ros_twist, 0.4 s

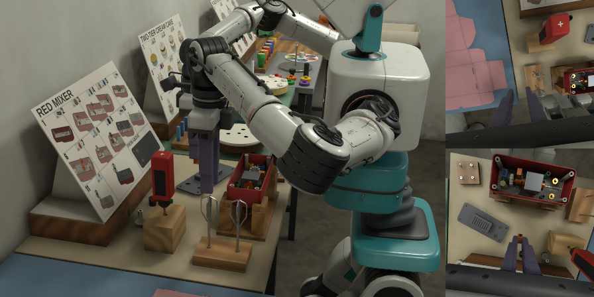R 458 49 975, 1 0 -100, -2 100 0, 11. L 348 332 1048, 0 0 -100, -1 -100 0, 30. Base. Camera 114 1247 1549, 20 -89 -41, -97 -23 1

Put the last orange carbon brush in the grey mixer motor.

right_twist: {linear: {x: -0.173, y: -0.040, z: 0.091}, angular: {x: -0.01, y: 0.01, z: -0.04}}
right_gripper: {position: 0.000}
left_twist: {linear: {x: 0.000, y: 0.000, z: 0.000}, angular: {x: 0.00, y: 0.00, z: 0.00}}
left_gripper: {position: 0.030}
cmd_vel: {linear: {x: 0.000, y: 0.000}, angular: {z: 0.000}}
